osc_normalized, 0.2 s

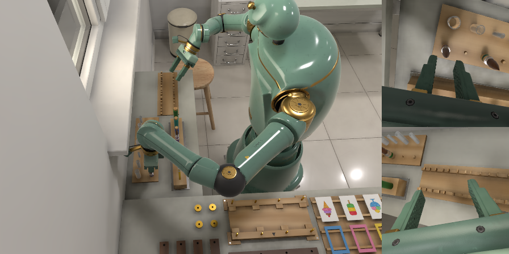R 480 -183 876, 57 34 -75, 34 -92 -16, 66. L 591 254 835, 10 0 -99, 0 -100 0, 27. Base. Camera 483 788 1809, -4 -58 -81, -100 7 0

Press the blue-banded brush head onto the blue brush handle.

[0.000, 0.000, 0.000, 0.000, 0.000, 0.000, -0.21, 0.002, -0.002, -0.002, 0.000, 0.000, 0.000, 0.51, 0.000, 0.000, 0.000]
